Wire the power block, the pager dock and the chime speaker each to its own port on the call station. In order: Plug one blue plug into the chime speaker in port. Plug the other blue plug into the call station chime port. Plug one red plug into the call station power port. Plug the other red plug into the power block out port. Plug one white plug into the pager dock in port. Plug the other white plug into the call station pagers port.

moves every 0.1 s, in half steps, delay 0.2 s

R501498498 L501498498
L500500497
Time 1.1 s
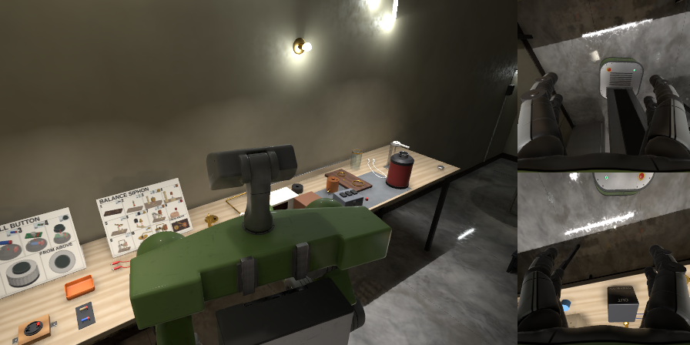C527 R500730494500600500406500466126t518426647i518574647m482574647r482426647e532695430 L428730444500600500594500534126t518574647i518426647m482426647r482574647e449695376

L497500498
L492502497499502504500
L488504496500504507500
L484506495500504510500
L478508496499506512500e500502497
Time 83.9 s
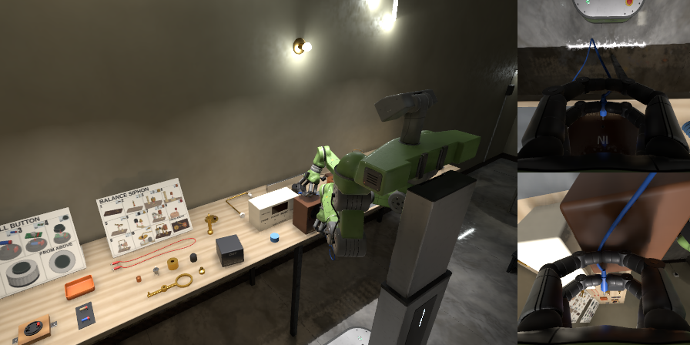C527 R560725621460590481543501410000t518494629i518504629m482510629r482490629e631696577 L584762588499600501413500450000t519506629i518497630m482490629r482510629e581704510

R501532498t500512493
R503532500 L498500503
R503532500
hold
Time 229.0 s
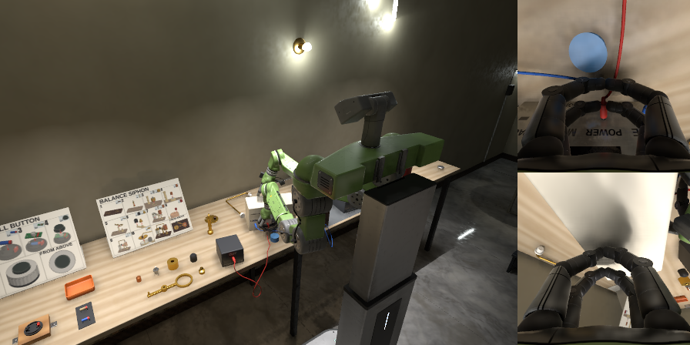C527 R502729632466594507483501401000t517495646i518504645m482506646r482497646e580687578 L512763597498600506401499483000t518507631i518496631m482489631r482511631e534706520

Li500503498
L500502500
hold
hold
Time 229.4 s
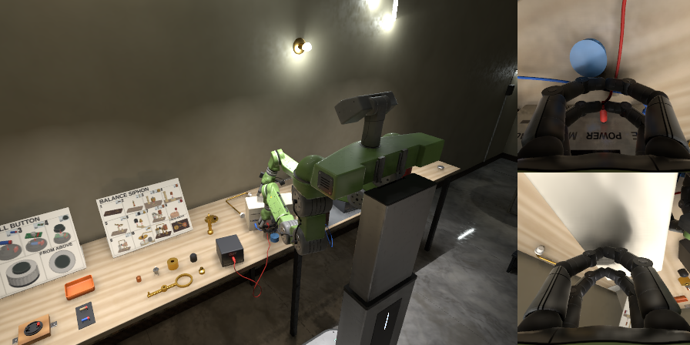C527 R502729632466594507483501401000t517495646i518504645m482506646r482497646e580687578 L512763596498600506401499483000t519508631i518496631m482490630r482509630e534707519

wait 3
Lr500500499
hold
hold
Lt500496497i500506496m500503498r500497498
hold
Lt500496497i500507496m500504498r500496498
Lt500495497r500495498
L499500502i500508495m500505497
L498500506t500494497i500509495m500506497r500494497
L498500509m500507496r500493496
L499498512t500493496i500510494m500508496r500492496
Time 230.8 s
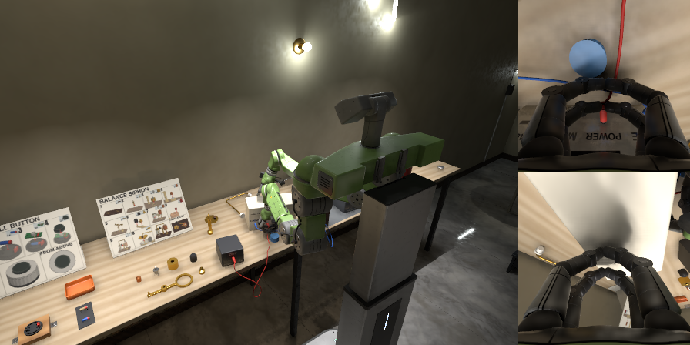C527 R502729632466594507483501401000t517495646i518504645m482506646r482497646e580687578 L512763596498600506401499483000t519507630i518496630m482491629r482509629e534707519

L498498513i500511493r500492495
L496496515t500492495i500512493m500509495r500491495
L497496518i500513492m500510494r500490494
L497496520t500491495m500511494r500489494
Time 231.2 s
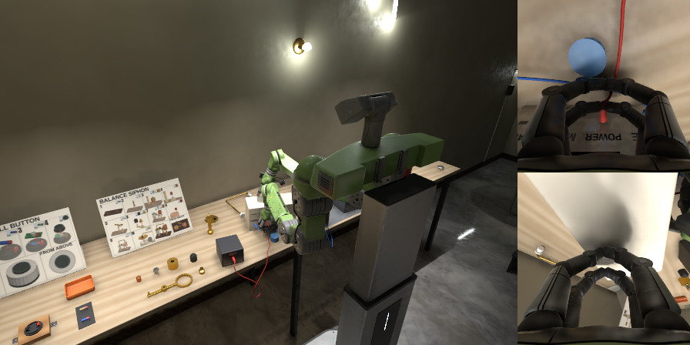C527 R502729631466594508483502401000t517495646i518504645m482506646r482497646e580687578 L512764596498600505401499483000t519507630i518496630m482491629r482509629e534707519

Lt500491494i500514491m500512493r500488493
L497494518i500515490r500487492
L498496516t500490494i500516490m500513492
Lt500489493i500516489m500514491r500486491
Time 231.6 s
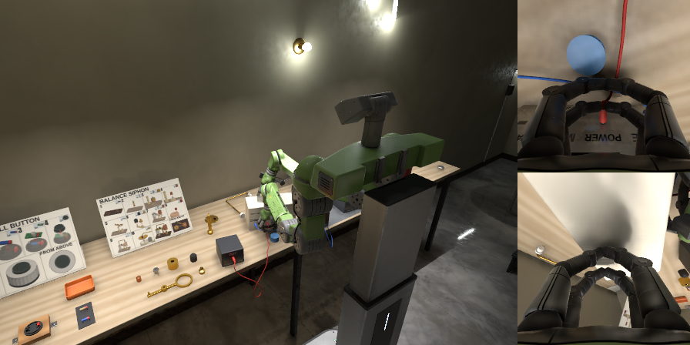C527 R502729632466594508483502401000t517495646i518504645m482506646r482497646e580687578 L511764597498600505401499483000t519506630i518496630m482491629r482509629e533706520

Lt500489492i500517488r500485490
Lt500488492i500518487m500515490r500484490
L500494513m500516490
Lt500487491i500519486m500517489r500483489
Li500520485m500518488r500482488
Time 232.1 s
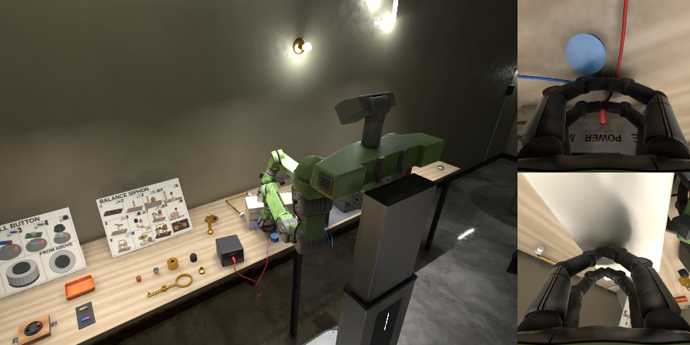C527 R502729632466594508483502401000t517495646i518504645m482506646r482497646e580687578 L511764597498600506401499483000t519506630i518496630m482491629r482509629e533706521

Lt500487490r500481487
Lt500486490i500521484m500518487
hold
L499492512
L500490510
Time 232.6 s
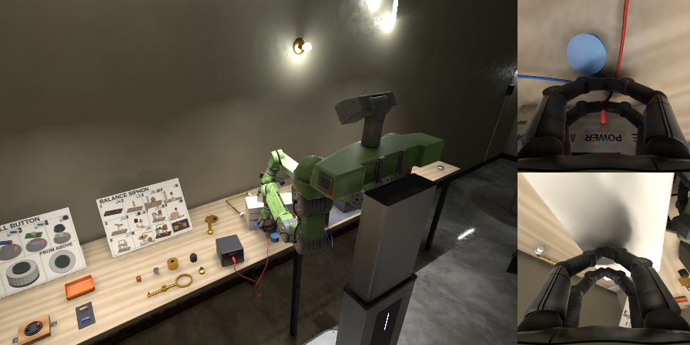C527 R502729632466594508483502401000t517495646i518504645m482506646r482497646e580687578 L511764597498600505401499483000t519506630i518496630m482492629r482509630e533706521

L500490510
L500490510
hold
L498492509
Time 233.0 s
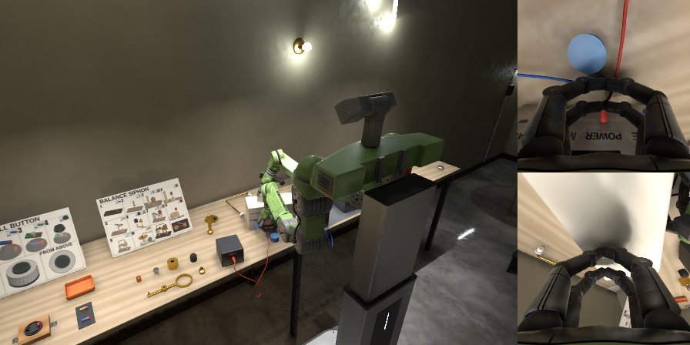C527 R502729632466594508483502401000t517495646i518504645m482506646r482497646e580687578 L511763597498600505401499483000t519506630i518496630m482492629r482509630e533706520

L497494508
L494496508
L494498508
hold
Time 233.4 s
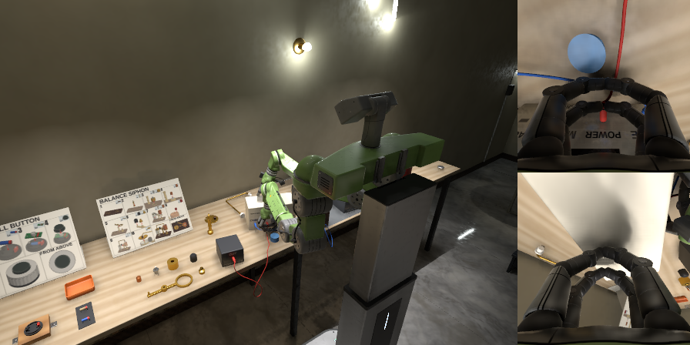C527 R502729632466594507483502401000t517495646i518504645m482506646r482497646e580687578 L511763597498600505401499483000t519506630i518496630m482491629r482509630e533706521

L498496509
L503496510
L504496511
L504496511
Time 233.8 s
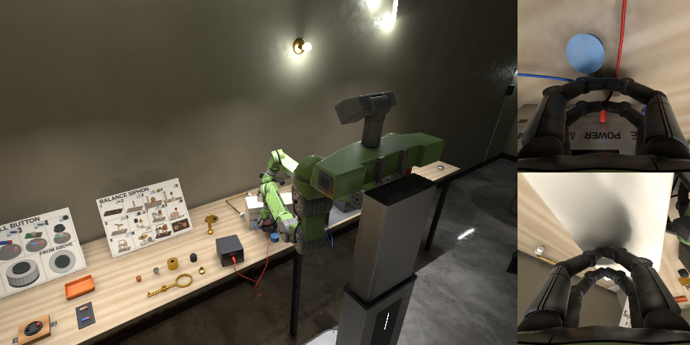C527 R502729632466594507483502401000t517495646i518504645m482506646r482497646e580687578 L511763597498600505401499484000t519506630i518496630m482491629r482508630e533706521

L504494511
L503492510
L500494510
L497496510r500481486
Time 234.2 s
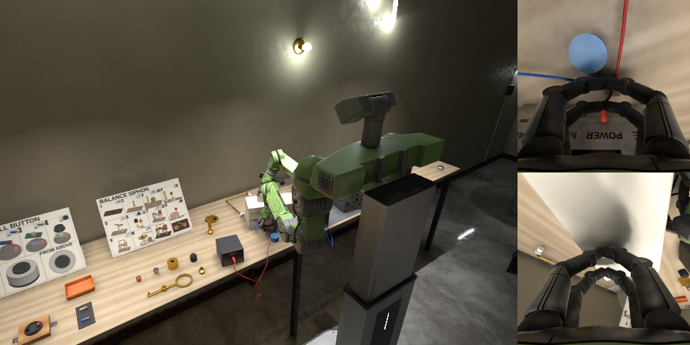C527 R502729632466594508483502401000t517495646i518504645m482506646r482497646e580687578 L512763597498600505401499483000t519506630i518496630m482492629r482509630e534706521

L496496512
hold
hold
L499492512
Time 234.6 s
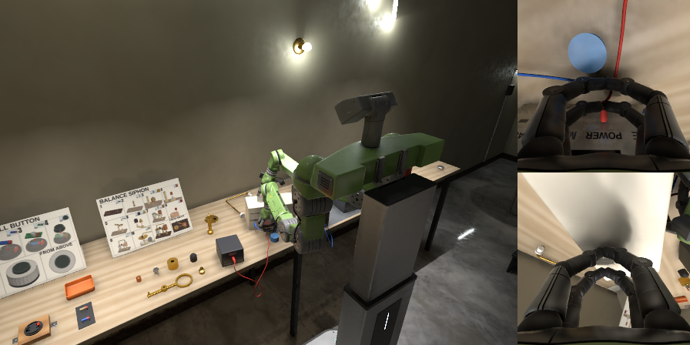C527 R502729632466594508483502401000t517495646i518504645m482506646r482497646e580687578 L511763597498600505401499483000t519506630i518496630m482492629r482509630e533706521

L498490513
L496492512
L494496511
L496498509
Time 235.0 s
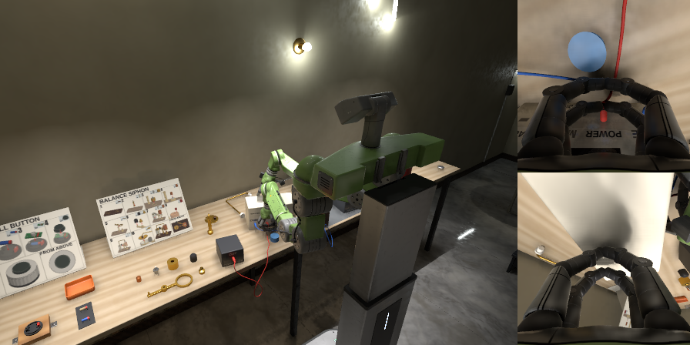C527 R502729632466594508483502401000t517495646i518504645m482506646r482497646e580687578 L511763598498600505401499483000t519506630i518496630m482492629r482509630e533706521

L498498509
L500498507
L501498508
L504498508
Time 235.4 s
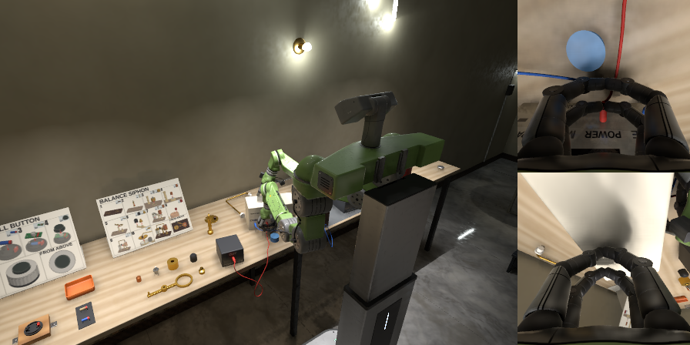C527 R502729632466594507483502401000t517495646i518504645m482506646r482497646e580687578 L511763598498600506401499483000t519506630i518496630m482492629r482509630e533706521

L506496509
L503494510
L500492510
L498490509
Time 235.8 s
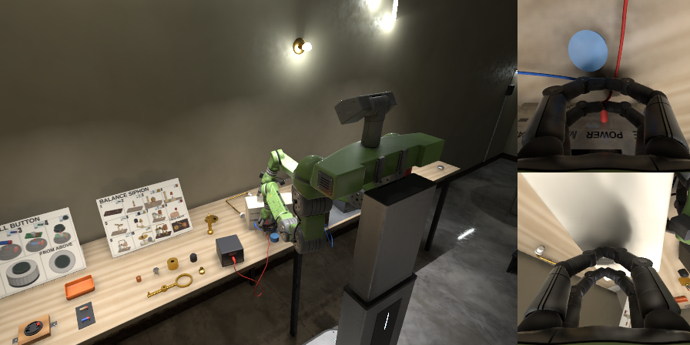C527 R502729632466594507483502401000t518495646i518504645m482506646r482497646e580687578 L512764598498600505401499483000t519506630i518496630m482492629r482509630e533706521

L497490508
L497494508
L497498510
hold
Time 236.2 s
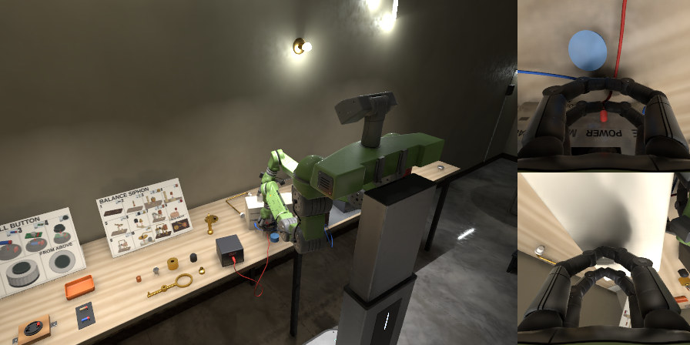C527 R502729632466594507483502401000t518495646i518504645m482506646r482497646e580687578 L511763598498600505401499483000t519506630i518496630m482492629r482509630e533706521

hold
hold
L497494510
L497492510
L499494512
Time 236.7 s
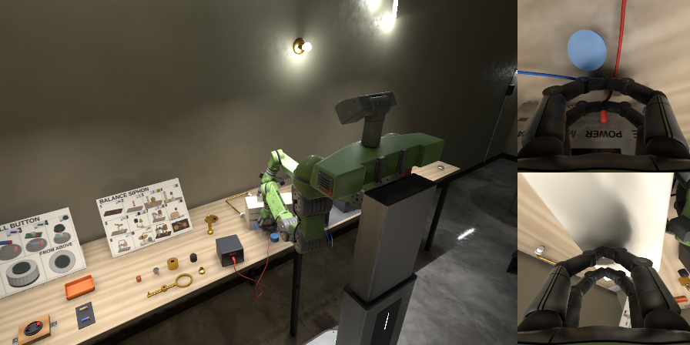C527 R502729632466594507483502401000t518495646i518504645m482506646r482497646e580687578 L511763598498600505401499483000t519506630i518496630m482492629r482509630e533706521

L500496513
hold
L500494513
L500492513
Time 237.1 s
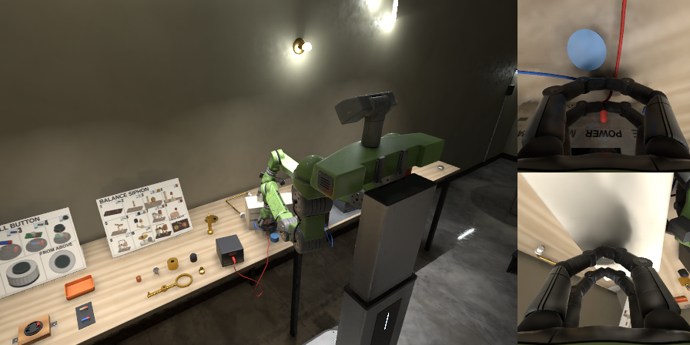C527 R502729632466594508483502401000t518495646i518504645m482506646r482497646e580687578 L511763598498600505401499483000t519506630i518496630m482492629r482509630e533706522

L499492512
L498494509
L500498507
L500500503
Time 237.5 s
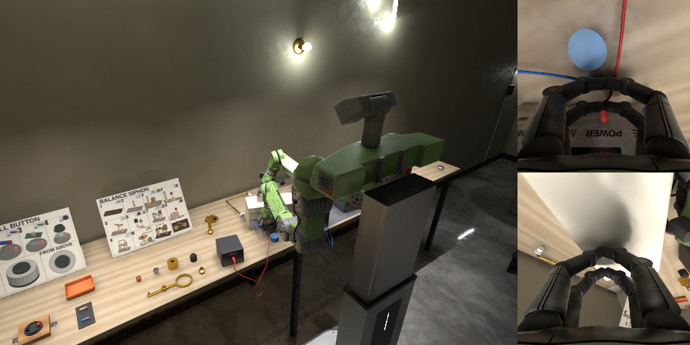C527 R502729632466594508483502401000t518495646i518504645m482506646r482497646e580687578 L511763598498600505401499483000t519506630i518496630m482492629r482509630e533706522

L501502498
hold
hold
hold
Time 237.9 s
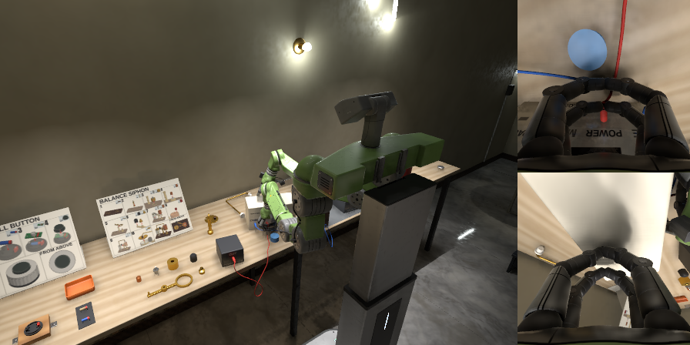C527 R502729632466594507483501401000t518495646i518504645m482506646r482497646e580687578 L511763598498600506401499483000t519506630i518496630m482492629r482509630e533706521

hold
Li500521485m500518488
Lt499493494i500513490m500511492r500488491
Lt500506500i500496497m500498498r500501497
Lt500514501i500484500m500488501r500511500
Lt500514502i500483501m500486502r500513501
Lt500509501i500487502
Lm500496501r500505501
